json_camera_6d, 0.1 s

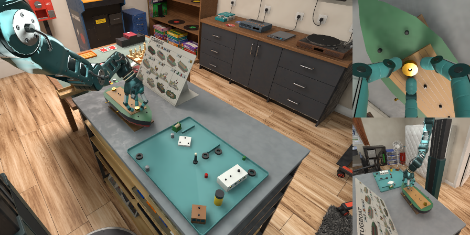R -197 -53 1107, 1 78 63, -93 -23 30, 33, tips 0 -25 153, 22 12 153, -22 12 153. Base. Camera 1586, 0 -78 -63
{"arm": {"position": [-0.197, -0.053, 1.107], "rotation": [-0.379, 0.585, -0.717, -0.925, -0.233, 0.299], "gripper": 0.033, "thumb": [0.000, -0.025, 0.153], "index": [0.022, 0.012, 0.153], "middle": [-0.022, 0.012, 0.153]}, "base": [0.000, 0.000, 0.000]}

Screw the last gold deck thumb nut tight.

{"arm": {"position": [-0.197, -0.060, 1.099], "rotation": [-0.391, 0.582, -0.713, -0.920, -0.241, 0.308], "gripper": 0.034, "thumb": [0.000, -0.026, 0.152], "index": [0.022, 0.012, 0.153], "middle": [-0.022, 0.013, 0.153]}, "base": [0.000, 0.000, 0.000]}
